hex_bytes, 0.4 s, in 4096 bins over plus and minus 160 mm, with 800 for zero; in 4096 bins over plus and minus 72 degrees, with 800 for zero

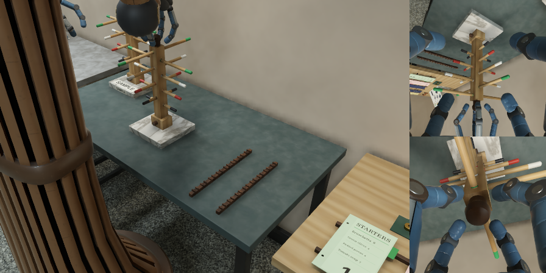R -176 488 1355, 0 100 0, 22 0 98, 60, tips 0 -40 179, 40 0 178, 0 39 179, -39 0 179. L -513 491 1396, 54 84 -6, -51 39 77, 120, tips 0 70 179, 70 0 179, 0 -70 179, -69 0 179. Camera 1657, 0 56 83, 100 -1 0

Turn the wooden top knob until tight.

7DB8056B97F77FA800B26800800800800800800800800800800800800800800800800800800635800800800800800800800800800800800800
